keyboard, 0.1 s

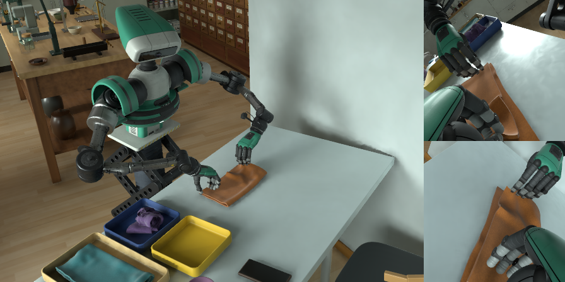R -86 1042 1545, 4 100 3, 70 -5 71, 33, tips 15 23 125, 21 71 125, 4 71 126, -13 71 121, -28 73 109. L 76 1031 1726, -12 99 -12, 69 17 70, 0, tips 14 -46 121, 20 -59 125, 4 -56 124, -12 -52 122, -28 -55 109. Base. Camera 1075, -3 47 88, 100 6 0

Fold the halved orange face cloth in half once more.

R> f2
